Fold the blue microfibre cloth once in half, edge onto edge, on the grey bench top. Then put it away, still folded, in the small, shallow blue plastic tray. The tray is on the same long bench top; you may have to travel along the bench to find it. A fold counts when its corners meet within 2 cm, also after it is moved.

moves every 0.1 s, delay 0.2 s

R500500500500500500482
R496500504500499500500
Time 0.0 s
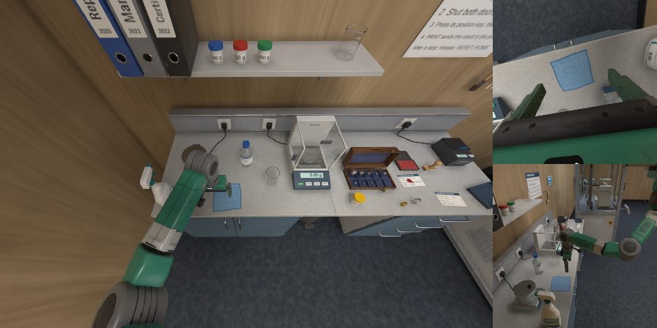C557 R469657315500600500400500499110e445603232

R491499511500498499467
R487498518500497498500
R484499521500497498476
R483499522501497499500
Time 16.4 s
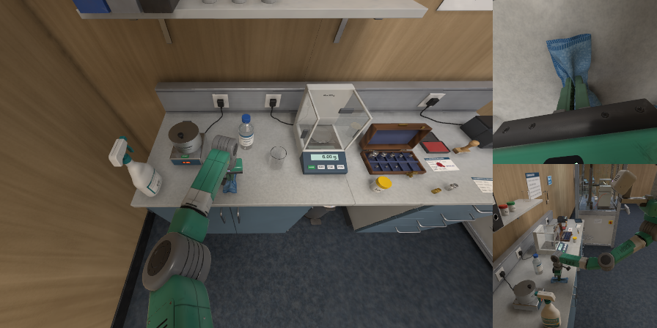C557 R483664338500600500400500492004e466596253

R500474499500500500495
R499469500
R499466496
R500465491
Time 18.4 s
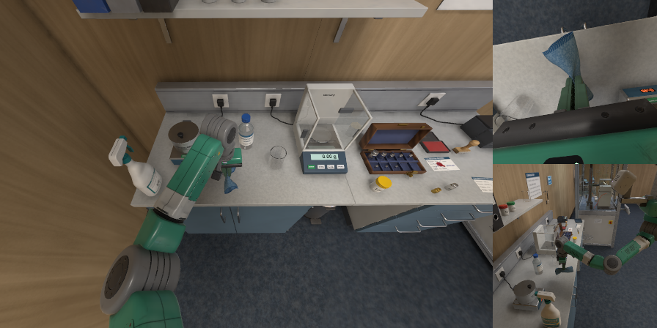C557 R483634327500600500400500491003e452591248

B500480500
B500476500
B500473501
B500470501
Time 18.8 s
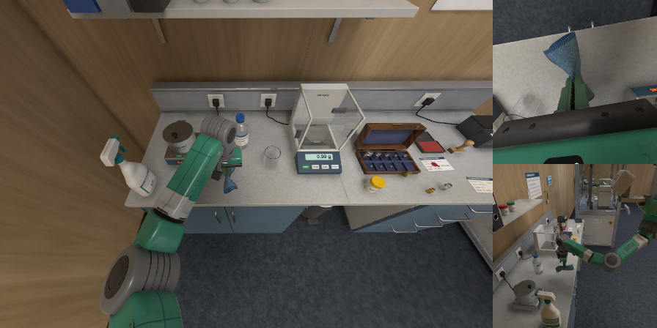C557 R483634327500600500400500491003e451591248

B500466500
B500461500
B500457500
B500455500
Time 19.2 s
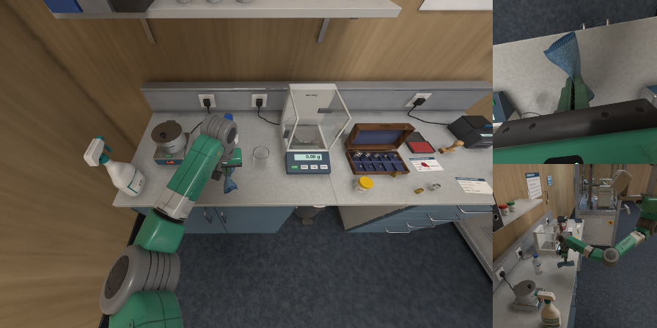C557 R483634327500600500400500491003e450591248

B500452501
B500448501
B499446500
B499443500
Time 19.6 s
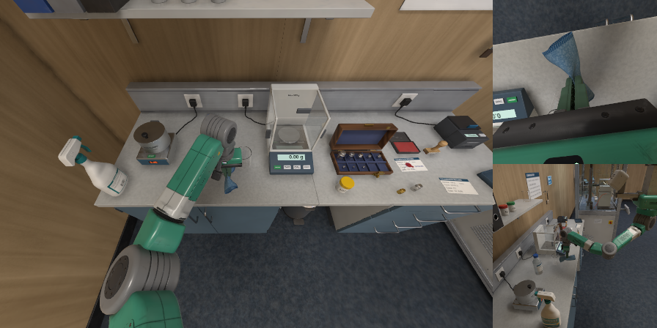C557 R483634327500600500400500491003e449591248

B500440501
B500438501
B500436501
B500433500
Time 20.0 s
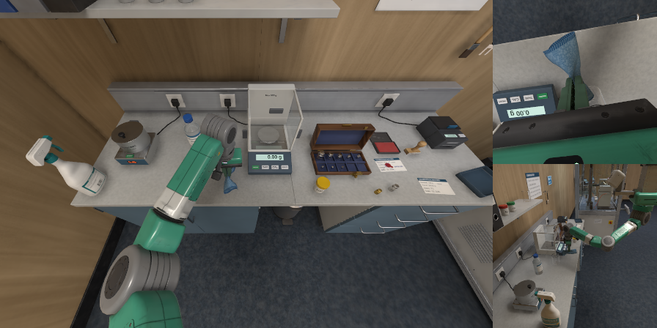C557 R483634327500600500400500491003e449591248

B499432500
B499429501
B500428501
B500426501
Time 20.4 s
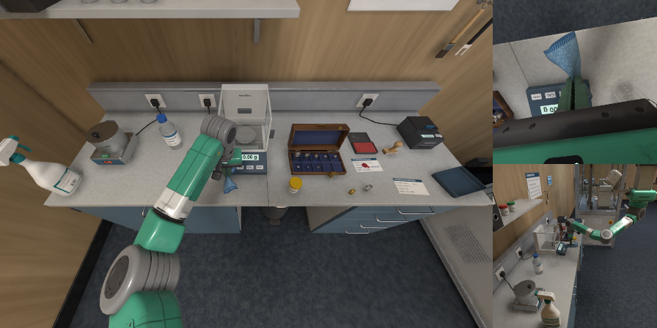C557 R483634327500600500400500491003e448591248

B499426501
B499426501
B500424500
B499423500
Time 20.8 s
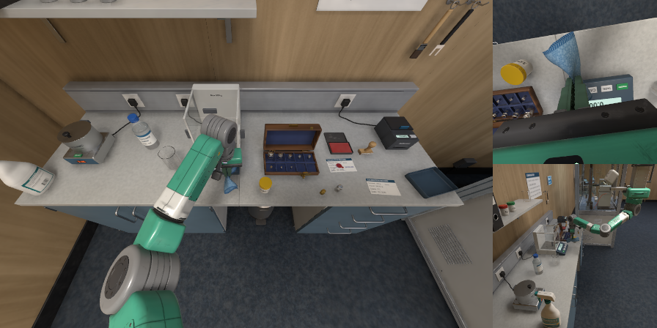C557 R483634327500600500400500491003e452591248

B499424501
B500424501
B499423501
B498425500
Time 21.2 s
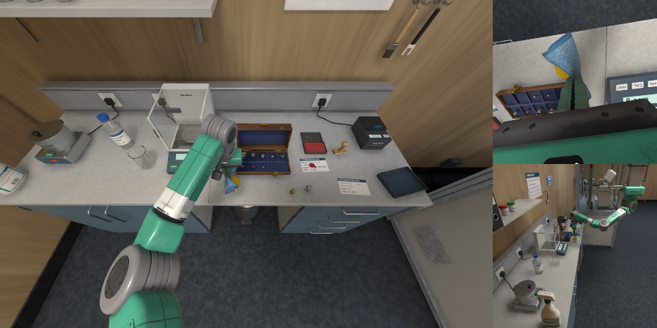C557 R483634327500600500400500491003e448591248

B499424501
B500426501
B499426501
B499429500
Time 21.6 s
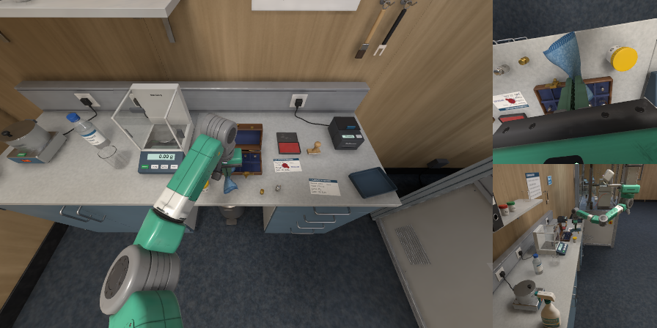C557 R483634327500600500400500491003e448591248

B499430500
B499432501
B499434501
B499436501
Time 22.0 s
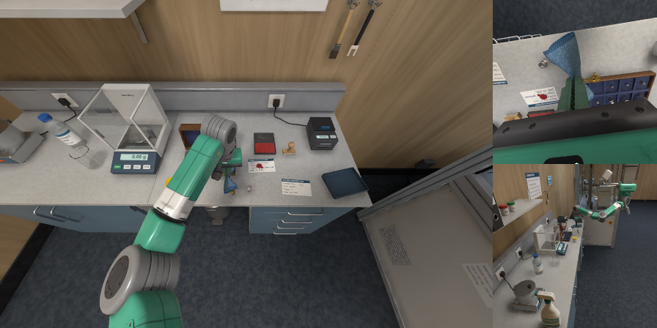C557 R483634327500600500400500491003e448591248

B499437500
B499441500
B499444501
B499446501
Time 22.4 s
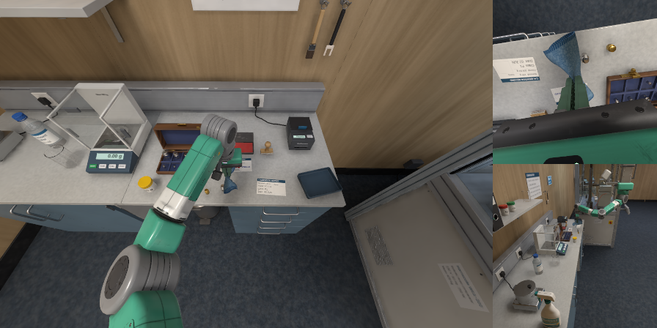C557 R483634327500600500400500491003e449591248

B499449500
B499452500
B499455501
B499459501
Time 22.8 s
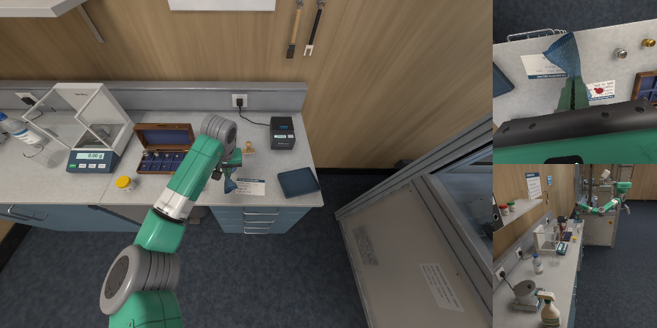C557 R483634327500600500400500491003e449591248

B499463500
B500466500
B500470500
B499474500
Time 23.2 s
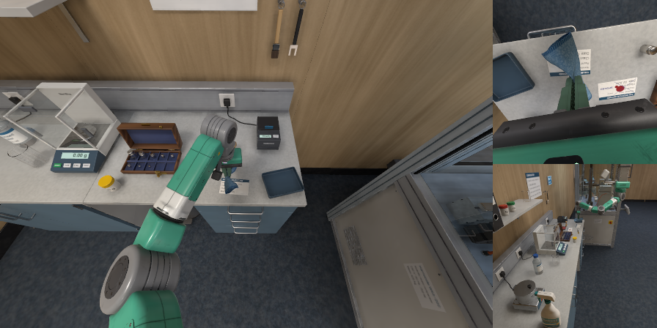C557 R483634327500600500400500491003e450591248

B499478500
B500482500
B500486500
B500490501
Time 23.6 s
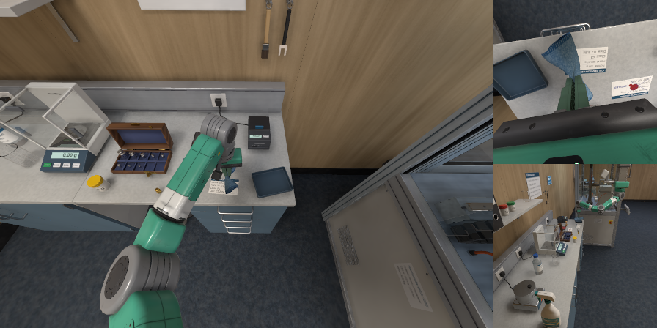C557 R483634327500600500400500491003e451591248

B500493501
hold
hold
hold
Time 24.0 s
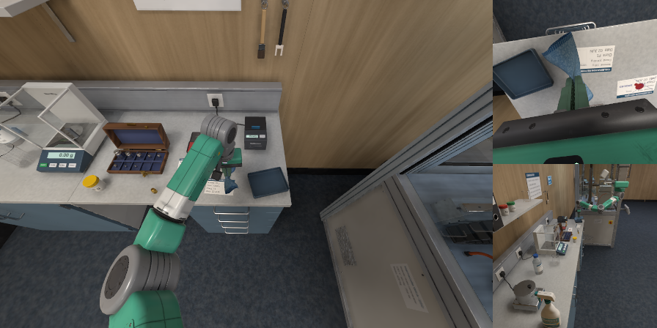C557 R483634327500600500400500491003e452591248

hold
hold
hold
hold
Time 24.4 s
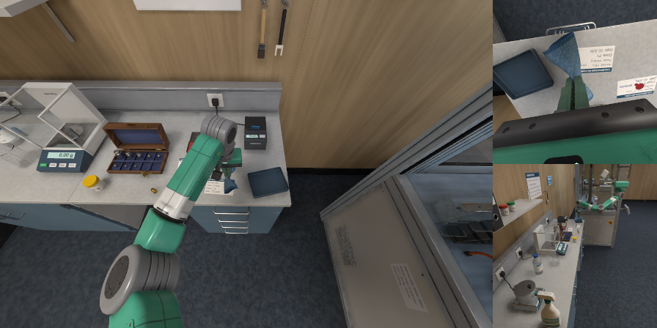C557 R483634327500600500400500491003e452591248

hold
hold
hold
R513501501500511500500
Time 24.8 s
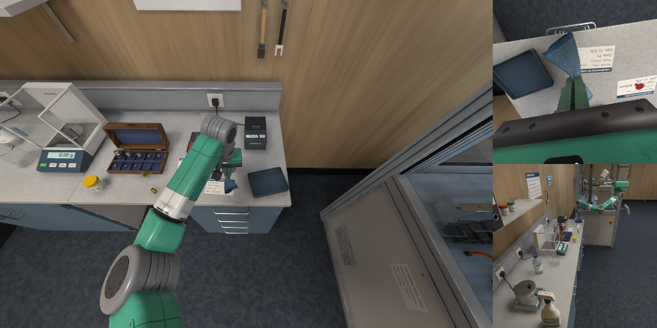C557 R483634327500600500400500491003e452591248

R526502502500522500500
R536504503500530500500
R538507503500532500500
R539509504500534500500
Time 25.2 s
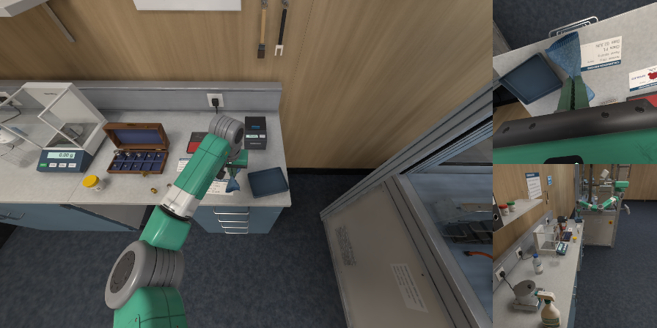C557 R490635328500600500401500511003e454591249

R538510504500535500500e516494513
R535510503500535500500e515493512
R534511502500535500500e516495511
R534512502500535499500e518497510
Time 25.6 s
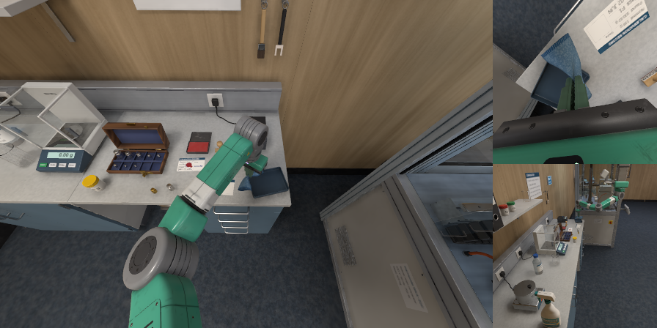C557 R505638329499600500418500557003e461589255

R532513503500534499500e518498509
R529518503500533500500e519500508
R526524503500530500500e520503507
R516528502500519500500e515507502
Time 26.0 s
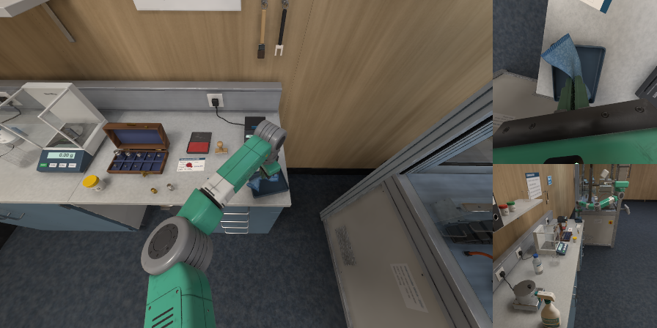C557 R519644330500600500455500589003e468587259

R506530501501508500500e509510498
R500528501e506510497
R499524503e506508498
R499520506
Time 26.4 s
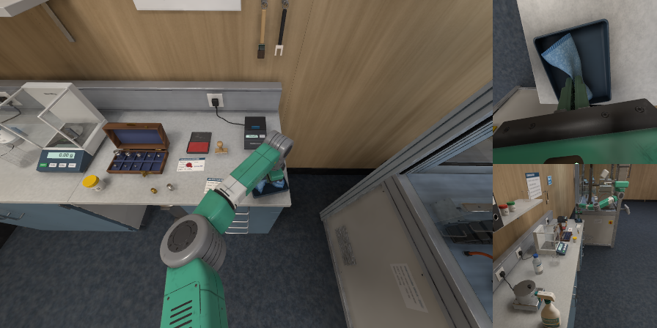C557 R524656331500600500477500597003e475590261

R498516507
R499511506
R499507503
hold
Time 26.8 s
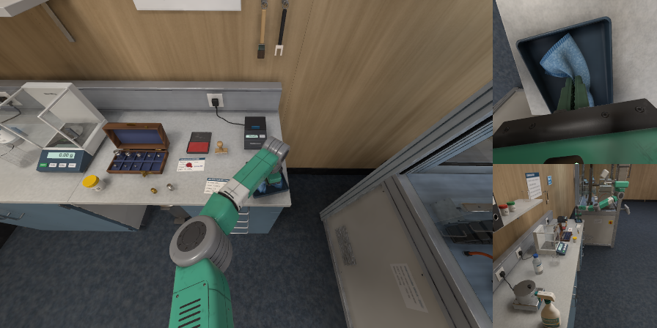C557 R524663333500600500476500597003e478592261

hold
R500506498500500499515
R500506498500500499529
hold
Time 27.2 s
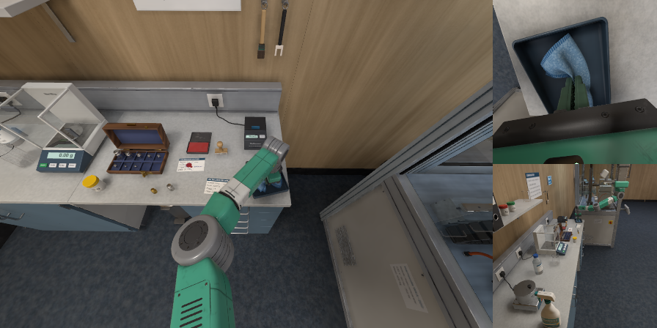C557 R524663334500600500476500597004e479592261

R499506499500501500512
hold
R499505498499500500500
hold
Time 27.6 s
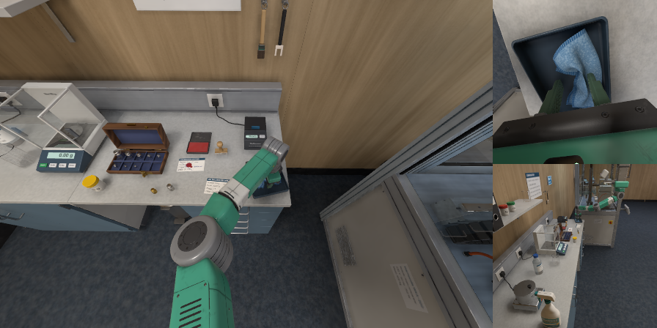C557 R524663334500600501477499597043e478592261

R500502498
R500490498
R500477498499500500505
R499465498
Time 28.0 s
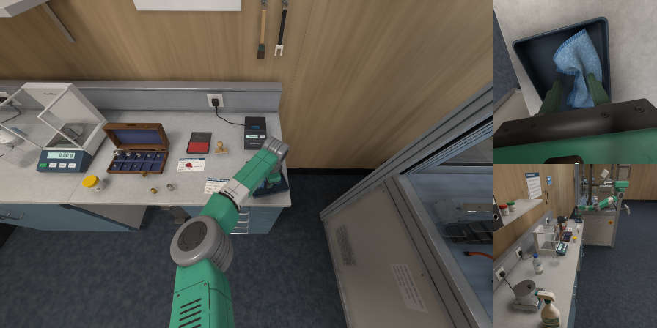C557 R524663334500600501477499597044e478592261

R499460496500500500519e486485502
R498459489e482486500
R497458484499500500522e480488497
R496461479e480491496
